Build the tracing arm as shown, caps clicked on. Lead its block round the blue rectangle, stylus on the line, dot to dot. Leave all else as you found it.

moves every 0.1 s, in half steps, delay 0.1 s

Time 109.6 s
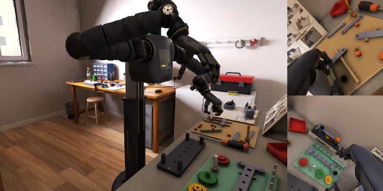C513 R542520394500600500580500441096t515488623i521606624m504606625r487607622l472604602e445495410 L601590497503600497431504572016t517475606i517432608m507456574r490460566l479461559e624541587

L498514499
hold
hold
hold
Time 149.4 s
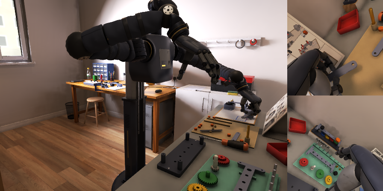C513 R543520394500600500581500441096t515488623i521606624m504606625r487607622l472604602e445494410 L642578479502600497462503592006t518468606i518439608m506456563r490458556l478458551e633524583

L543478614500548500500
L545484618499546502500
L553484619500546503500
L554482617500546503500
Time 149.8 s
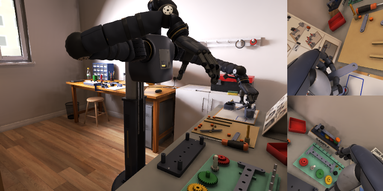C513 R542520394500600500580500441096t515488623i521606624m504606625r487607622l472604602e445494410 L651575501501600497492503600006t518468606i518439608m506456563r490458556l478458551e631516600

L554484617499548502500
L554490620500548500500
L553500621500548500500
L553506621500548503500
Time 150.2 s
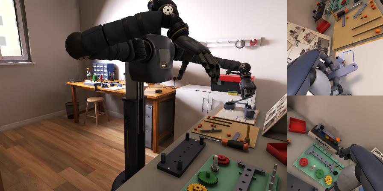C513 R542520394500600500580500441096t515488623i521606624m504606625r487607622l472604602e445494410 L662572527500600497527503596006t518468606i518439608m506456563r490458556l478458551e626512613

L548506615500544503500e500498500
L542508603502540501500e507494490
L530516576503530500500
L517526543502518501500
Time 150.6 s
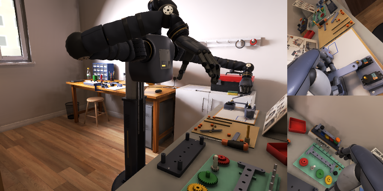C513 R543520394500600500580500441096t515488623i521606624m504606625r487607622l472604602e445495410 L672574552498600496558504582006t518468606i518439608m506456563r490458556l478458551e625511613

L509528522502508501500
L504522508
L500512503
hold
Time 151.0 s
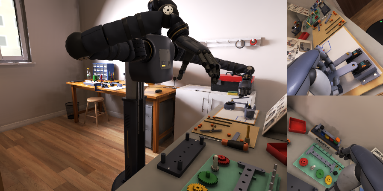C513 R543520394500600500580500441096t515488623i521606624m504606625r487607622l472604602e445495410 L673578555498600497560504580006t518468606i518439608m506456563r490458556l478458551e626513611

hold
L501500498506502505500
L503502500511504511500
L501506498513504515500
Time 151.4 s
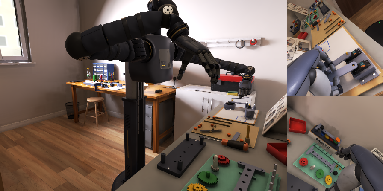C513 R542520394500600500580500441096t515488623i521606624m504606625r487607622l472604602e445495410 L673578555495600500561503579006t518468606i518439608m506456563r490458556l478458551e627514610

L500506500513504515500
L500504500513504515500
L502504501513502513500
L501502498510502507500
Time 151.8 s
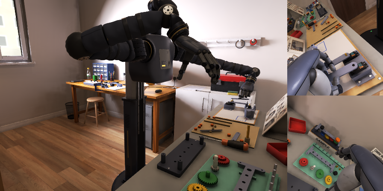C513 R543520394500600500580500441096t515488623i521606624m504606625r487607622l472604602e445495410 L673580556482598511563503578006t518468606i518439608m506456563r490458556l478458551e631516599

hold
hold
hold
L498502499504502505500
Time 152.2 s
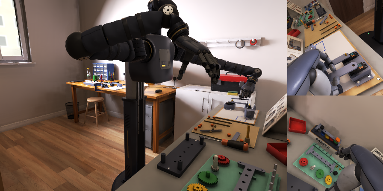C513 R543520394500600500580500441096t515488623i521606624m504606625r487607622l472604602e445495410 L673580555481597513564502577006t518468606i518439608m506456563r490458556l478458551e632516598

L497504498505504509500
L498504496t498497498m500499500r500499499
L500500497502500501500
hold
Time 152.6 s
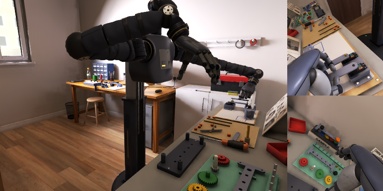C513 R543520394500600500580500441096t515488623i521606624m504606625r487607622l472604602e445495410 L672580555477596516565503576007t517468606i518439608m506455563r490457556l478458551e633517594

hold
L497500500502496504500
L496500502504490505500
hold
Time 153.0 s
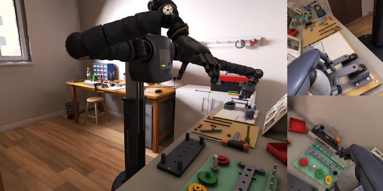C513 R543520394500600500580500441096t515488623i521606624m504606625r487607622l472604602e445495410 L672580555475595516562503579007t517468606i518439608m506455563r490457556l478458551e633517594

hold
hold
L501498498498494499500
L502496497500488497500
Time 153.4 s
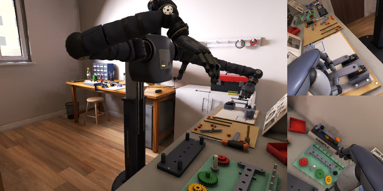C513 R543520394500600500580500441096t515488623i521606624m504606625r487607622l472604602e445495410 L672580555475595515560503580007t517468606i518439608m506455563r490457556l478458551e632517595

hold
hold
hold
hold
L497502500
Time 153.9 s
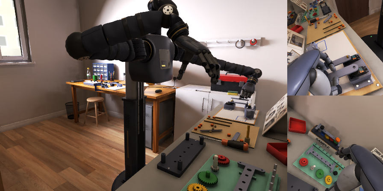C513 R543520394500600500580500441096t515488623i521606624m504606625r487607622l472604602e445495410 L672580555475596515557502582007t517468606i518439608m506455563r490457556l478458551e632517596

L495506504501502498500
L498510503
L500512503
hold
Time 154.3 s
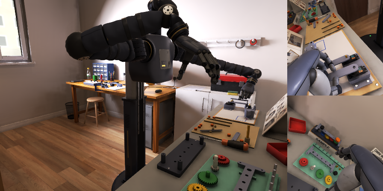C513 R542520394500600500580500441096t515488623i521606624m504606625r487607622l472604602e445495410 L671581555476596515558502582007t517468606i518439608m506455563r490457556l478458551e632517597

hold
Lt501498499
hold
hold
L500500500500498500500
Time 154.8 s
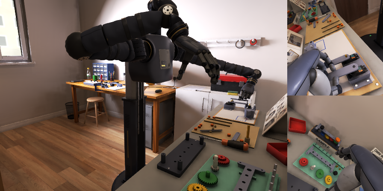C513 R542520394500600500580500441096t515488623i521606624m504606625r487607622l472604602e445495410 L671581555476596515558502582006t517468606i518438608m506455563r490457556l478458551e632517597

L497496500499498502500
hold
hold
L500498500
